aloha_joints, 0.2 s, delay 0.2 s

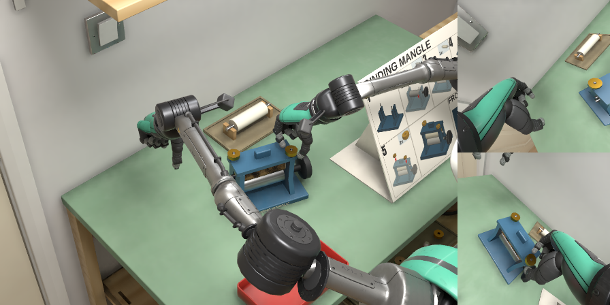R joints 115 21 -86 96 -114 84 -108, 562 39 958, -1 0 -100, 100 9 -1, 21, tips 15 22 124, 15 72 125, 7 44 74, -10 40 66, -22 39 59. L joints -36 138 49 71 120 -52 2, 684 276 1012, 0 0 -100, -96 29 0, 32, tips 15 -15 124, 15 -79 125, 6 -44 74, -10 -40 66, -22 -39 60. Torso joints 154. Base. Camera -108 850 1967, 52 -49 -70, -68 -74 1
[-0.620, 2.411, 0.849, 1.241, 2.094, -0.914, 0.028, 0.33, 0.015, -0.015, 0.124, 0.015, -0.079, 0.125, 0.006, -0.044, 0.074, -0.010, -0.040, 0.066, -0.022, -0.039, 0.060, 2.000, 0.359, -1.509, 1.682, -1.986, 1.466, -1.892, 0.22, 0.015, 0.022, 0.124, 0.015, 0.072, 0.125, 0.007, 0.044, 0.074, -0.010, 0.040, 0.066, -0.022, 0.039, 0.059, 0.154, 0.000, 0.000, 0.000]

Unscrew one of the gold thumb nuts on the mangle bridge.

[-0.620, 2.411, 0.849, 1.241, 2.094, -0.914, 0.028, 0.33, 0.015, -0.015, 0.124, 0.015, -0.080, 0.125, 0.006, -0.043, 0.074, -0.010, -0.040, 0.066, -0.021, -0.039, 0.060, 2.036, 0.193, -1.548, 1.542, -1.995, 1.736, -1.472, 0.21, 0.015, 0.022, 0.124, 0.015, 0.071, 0.125, 0.007, 0.043, 0.074, -0.010, 0.040, 0.065, -0.021, 0.039, 0.059, 0.154, 0.000, 0.000, 0.000]
